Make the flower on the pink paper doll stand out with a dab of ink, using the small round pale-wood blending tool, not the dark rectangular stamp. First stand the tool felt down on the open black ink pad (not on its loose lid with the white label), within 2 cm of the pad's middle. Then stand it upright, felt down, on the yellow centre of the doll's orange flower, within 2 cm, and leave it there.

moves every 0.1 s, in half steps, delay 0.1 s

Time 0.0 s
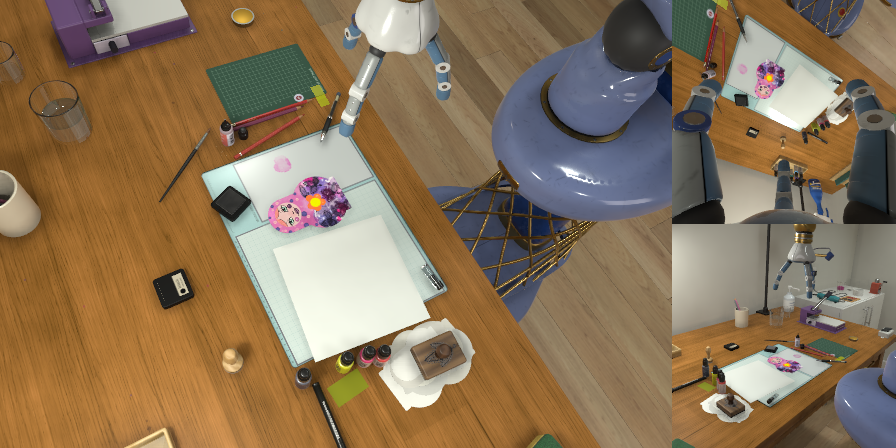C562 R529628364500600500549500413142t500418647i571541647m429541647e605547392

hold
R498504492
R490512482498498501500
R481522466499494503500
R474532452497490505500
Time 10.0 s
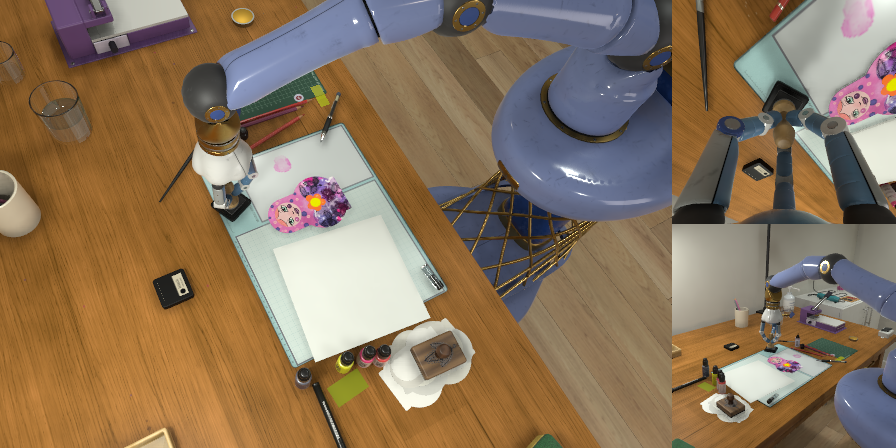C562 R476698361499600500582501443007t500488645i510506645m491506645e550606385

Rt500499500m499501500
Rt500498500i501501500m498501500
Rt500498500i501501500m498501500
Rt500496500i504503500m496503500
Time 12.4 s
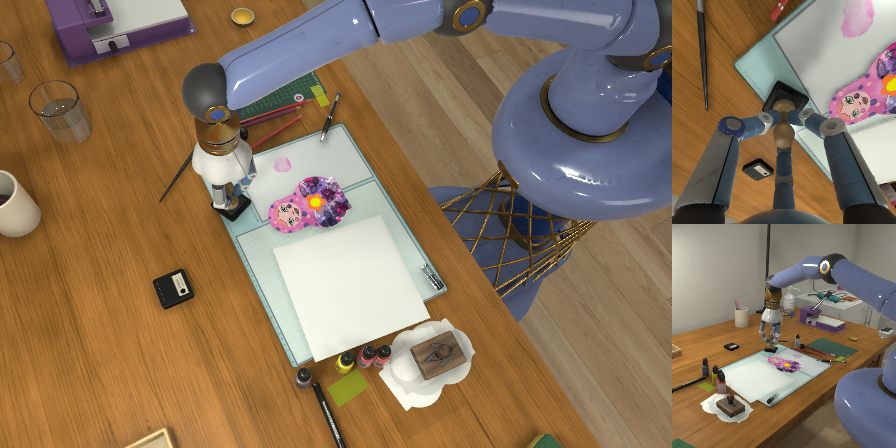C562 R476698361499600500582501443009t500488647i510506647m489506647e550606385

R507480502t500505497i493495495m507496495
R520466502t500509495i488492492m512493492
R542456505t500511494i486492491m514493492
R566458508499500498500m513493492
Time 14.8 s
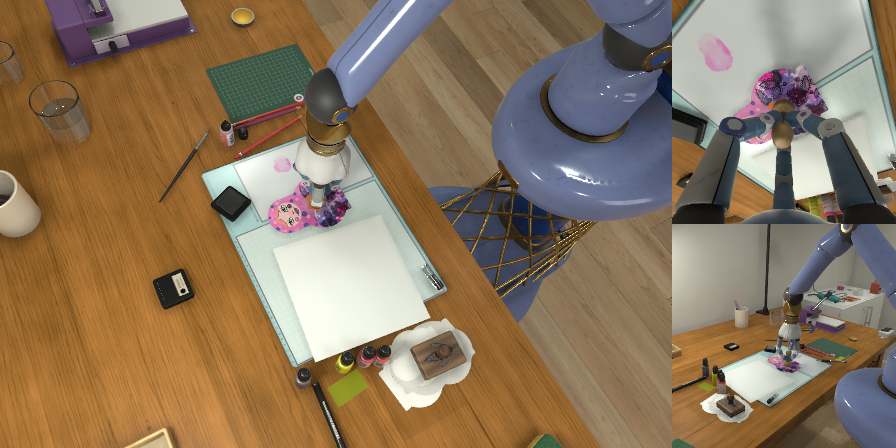C562 R515701365500600500582500443005t500489646i508505646m491505646e565576389

R500500500
hold
hold
hold
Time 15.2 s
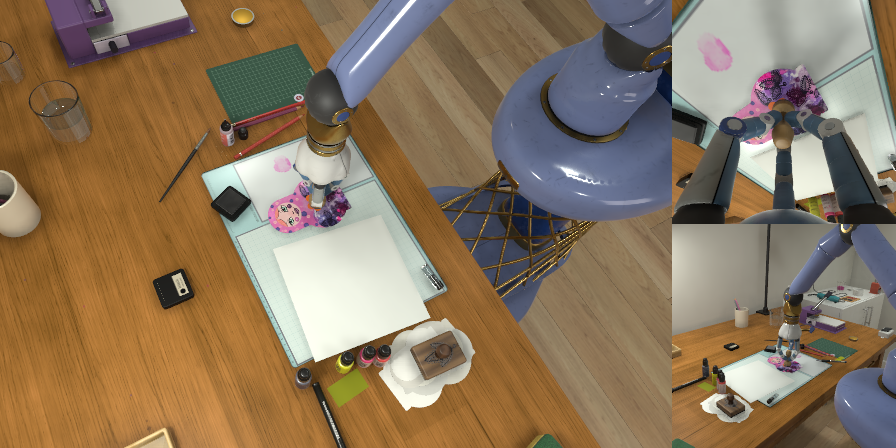C562 R515701365500600500582500443005t500489646i508505645m491505646e565575389

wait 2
Rt500507496i493495496m507495496
Rt500502499i498499499m502499499
Rt500499500i501500500m499500500
Rt500499500i501501500m499501500
Rt500498500i502501500m499501500
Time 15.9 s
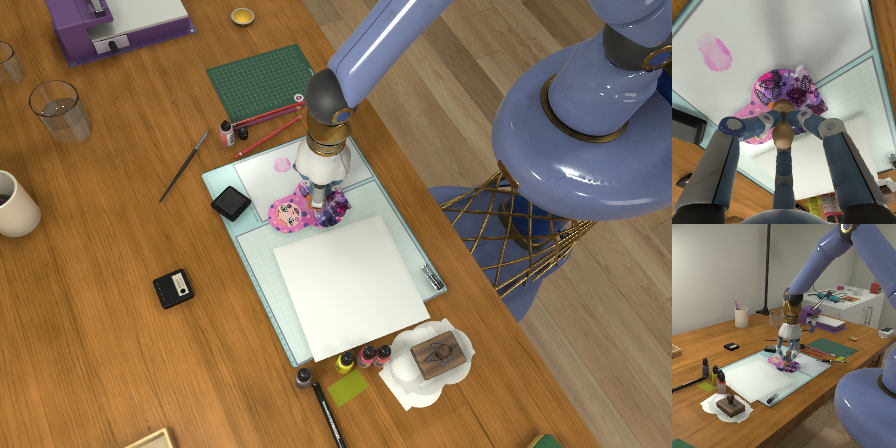C562 R515701365500600500582500443009t500487646i510506646m489506646e565575389

Rt500498500m498501500
Rt500493500i507504500m494503500
Rt500488500i512506500m489506500
Rt500484500i516509500m485508500
Rt500487501i513507501m487507501
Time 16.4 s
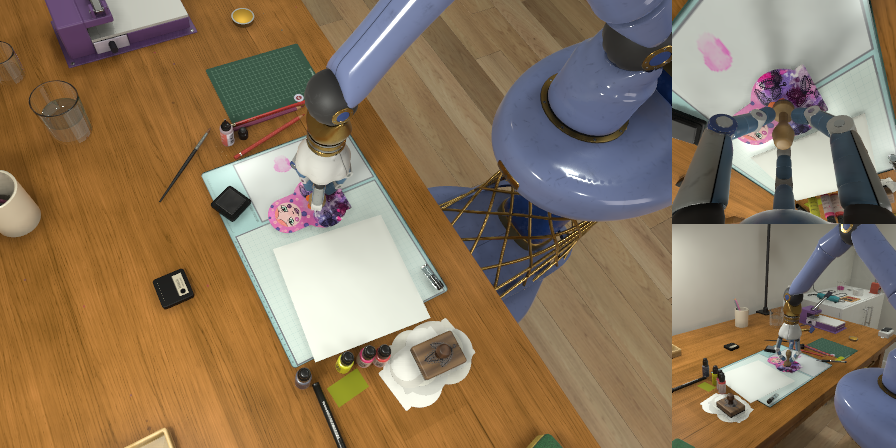C562 R515701365500600500582500443032t500475646i520512646m480512646e565576389

hold
Rt500497500
hold
hold
R500494500
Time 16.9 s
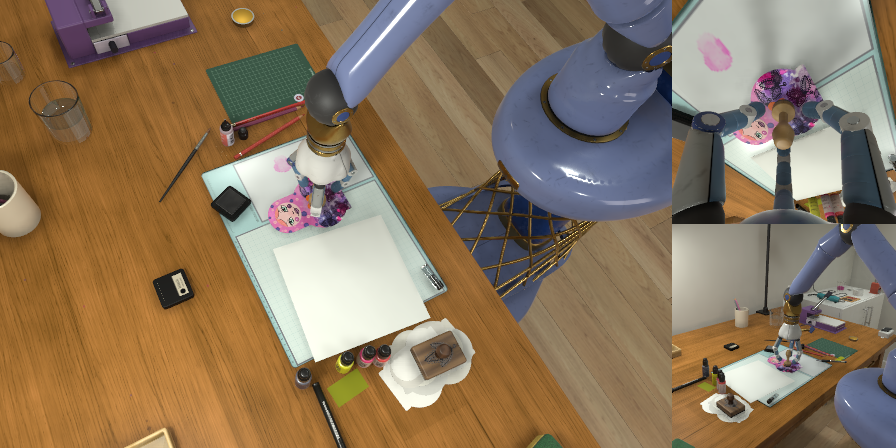C562 R515701365500600500582500443049t500467647i528516647m472516647e565576389

R500480500
R502460499t500496500i504502500m497502500
R500434500t500494500i506503500m494504500
R500414500t500497500i503502500m497502500
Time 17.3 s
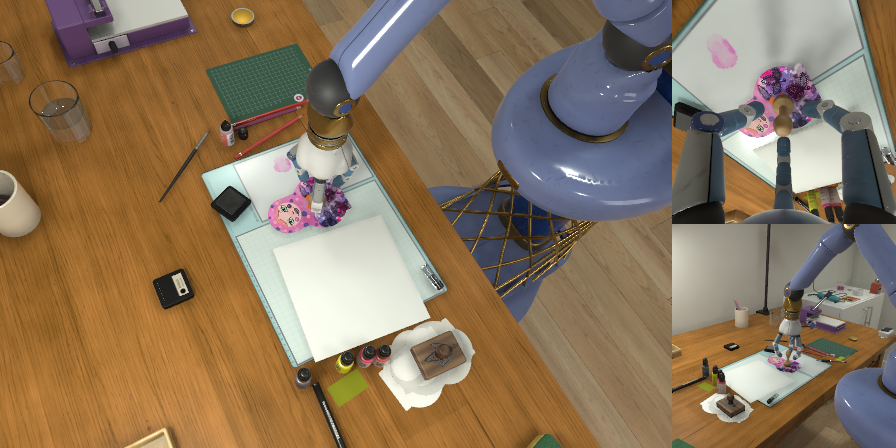C562 R515693365499600500582500443056t500464647i531518647m469518647e568571390

R501408502t500494500i506503500m494503500
R503418501t500495500i505503500m495503500
R500438500t500495500
R500462500
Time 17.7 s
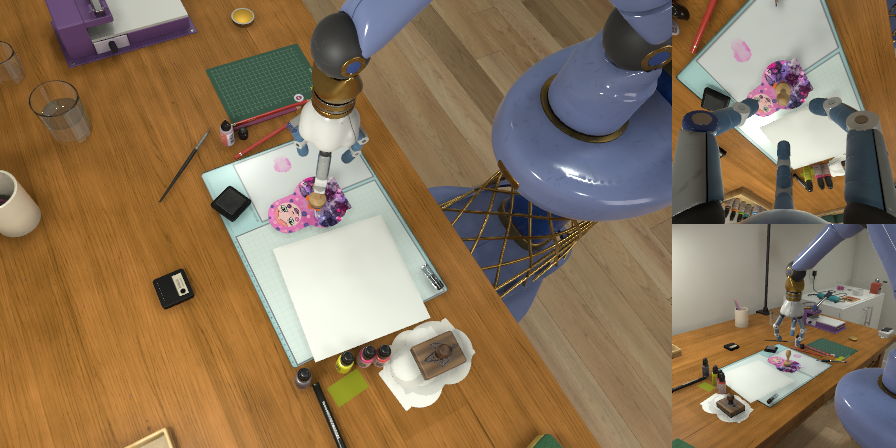C562 R515676365499600500582501443068t500458647i536521647m463521647e576563393

R500482500
R500496500
hold
hold
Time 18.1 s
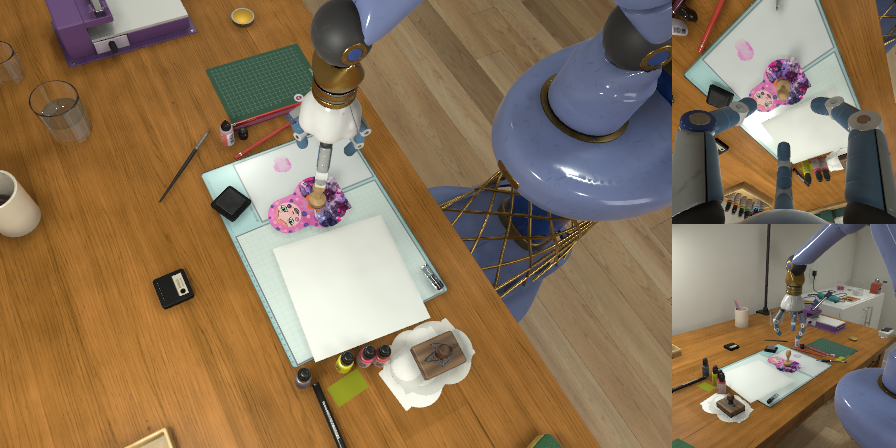C562 R515673365500600500582500443070t500457647i537521647m463521647e577562393

hold
hold
hold
hold
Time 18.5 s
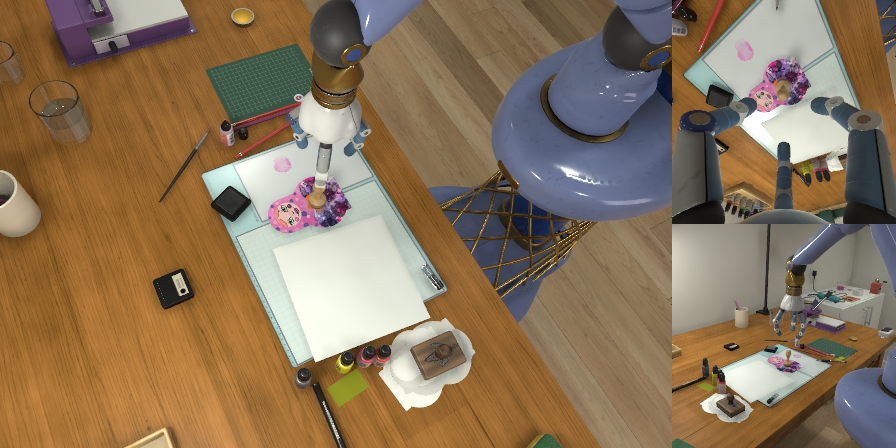C562 R515673365500600500582500443070t500457647i537521647m463521647e577562393

hold
hold
hold
hold
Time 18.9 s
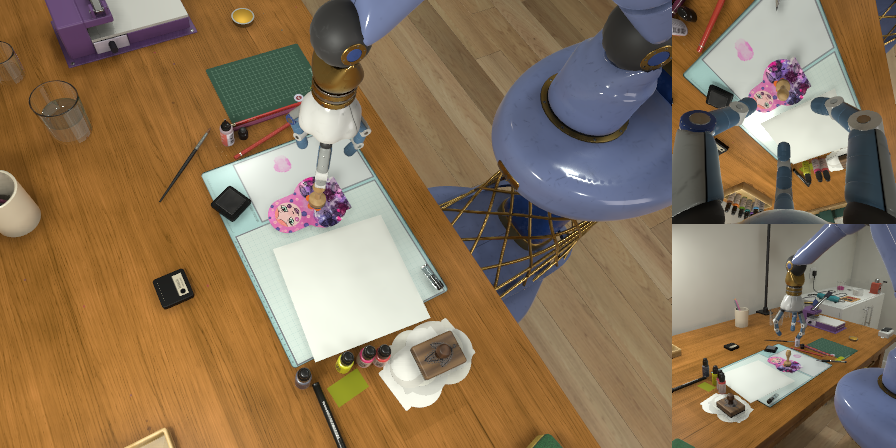C562 R515673365500600500582500443070t500457647i537521647m463521647e577562393

done
